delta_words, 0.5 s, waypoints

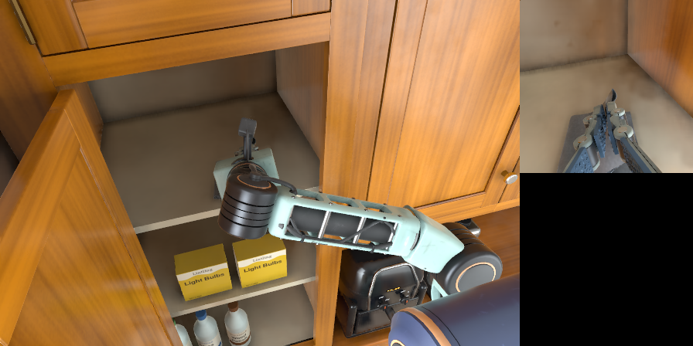R -56 449 603, -6 39 92, 98 -16 13, 4. Camera 2070, -5 64 77, 100 7 0

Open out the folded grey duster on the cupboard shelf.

R left 84 up 35 near 8 tipaway 11 ccw 17 tipright 13 close 4
